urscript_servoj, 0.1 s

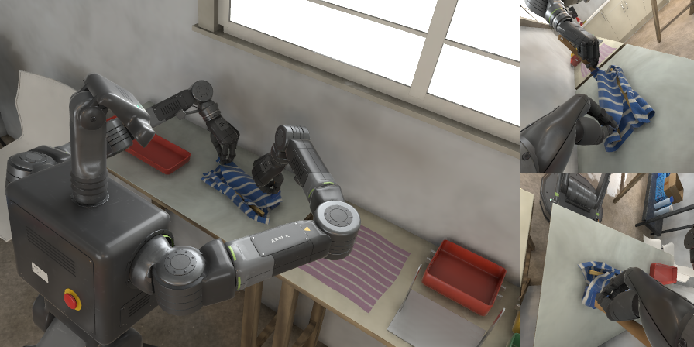R joints 100 33 -87 86 102 -74 -96, 572 -99 861, 54 0 -84, -66 63 -42, 0, tips 32 48 119, 23 58 126, 5 39 118, -11 44 56, -22 41 51. L joints 78 20 -46 53 91 -91 -71, 615 122 822, 0 -7 -100, 10 99 -7, 0, tips 13 -46 124, 25 -52 126, 7 -56 128, -10 -43 56, -22 -42 51. Torso joints 181. Base. Camera -319 -608 1757, 65 41 -64, 58 -81 7
servoj([1.7514, 0.5752, -1.5173, 1.5056, 1.7810, -1.2940, -1.6729]) # right
rq_move(255) # right
set_thumb([0.032, 0.048, 0.119]) # right
set_index([0.023, 0.058, 0.126]) # right
set_middle([0.005, 0.039, 0.118]) # right
set_ring([-0.011, 0.044, 0.056]) # right
set_little([-0.022, 0.041, 0.051]) # right
servoj([1.3691, 0.3568, -0.8113, 0.9233, 1.5893, -1.5840, -1.2325]) # left
rq_move(255) # left
set_thumb([0.013, -0.046, 0.124]) # left
set_index([0.025, -0.052, 0.126]) # left
set_middle([0.007, -0.056, 0.128]) # left
set_ring([-0.010, -0.043, 0.056]) # left
set_little([-0.022, -0.042, 0.051]) # left
set_torso([0.181])
set_base([0.000, 0.000, 0.0000])

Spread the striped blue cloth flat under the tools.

servoj([1.7409, 0.5946, -1.5166, 1.5333, 1.7588, -1.2550, -1.6405]) # right
set_thumb([0.023, 0.068, 0.109]) # right
set_index([0.020, 0.037, 0.117]) # right
set_middle([0.005, 0.039, 0.117]) # right
set_ring([-0.011, 0.043, 0.057]) # right
set_little([-0.021, 0.041, 0.051]) # right
servoj([1.3701, 0.3565, -0.8113, 0.9233, 1.5892, -1.5846, -1.2319]) # left
set_thumb([0.020, -0.083, 0.101]) # left
set_index([0.017, -0.028, 0.114]) # left
set_middle([0.004, -0.030, 0.112]) # left
set_ring([-0.010, -0.042, 0.056]) # left
set_base([0.000, 0.000, -0.0001])
